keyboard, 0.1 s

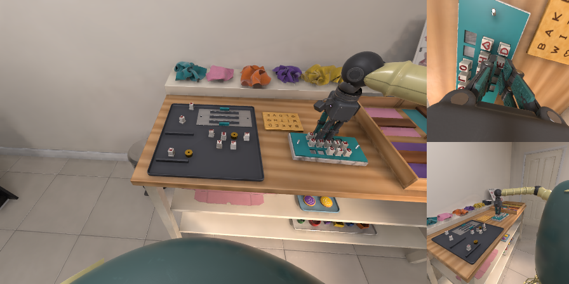R 385 458 472, 0 100 0, 12 0 99, 15. Camera 1353, 0 73 68, 100 0 0

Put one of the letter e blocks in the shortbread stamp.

> w2 x7
